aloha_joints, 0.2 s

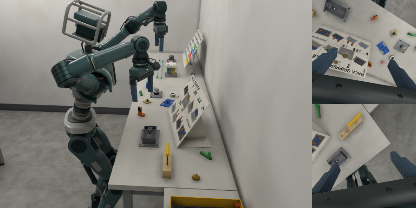R joints 35 125 -8 112 -55 104 -126, 257 -445 388, 4 -7 -100, -66 -75 2, 110. L joints 127 6 -82 63 -60 115 -113, 417 4 468, 0 0 -100, 0 100 0, 110. Torso joints 425. Base. Camera 107 -1448 851, 18 87 -45, 98 -19 2
[2.219, 0.109, -1.431, 1.107, -1.040, 2.010, -1.974, 1.00, 0.610, 2.179, -0.143, 1.956, -0.964, 1.807, -2.198, 1.00, 0.425, 0.000, 0.000, 0.000]

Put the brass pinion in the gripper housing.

[2.220, 0.108, -1.432, 1.105, -1.040, 2.011, -1.975, 1.00, 0.751, 2.139, -0.314, 1.998, -1.021, 1.812, -2.156, 1.00, 0.425, 0.000, 0.000, 0.000]
